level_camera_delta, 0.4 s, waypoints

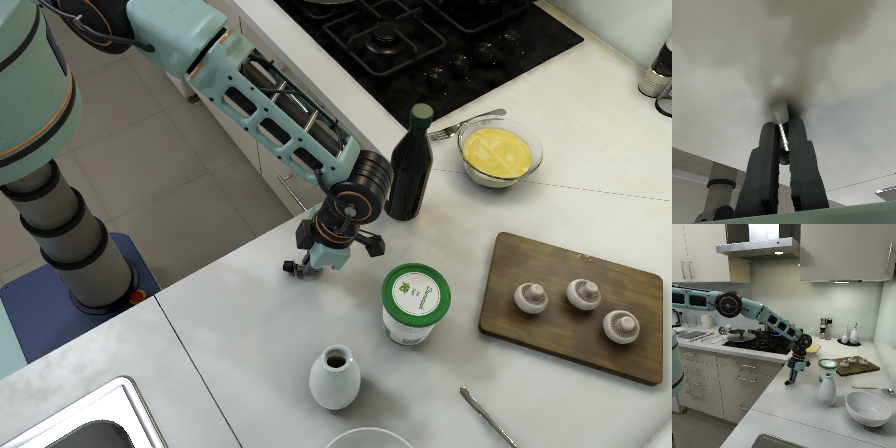R -30 795 432, -34 94 -4, 12 0 -99, 8. Camera 794, 2 83 55, 100 -3 0

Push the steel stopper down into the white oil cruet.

R507406453496481460492
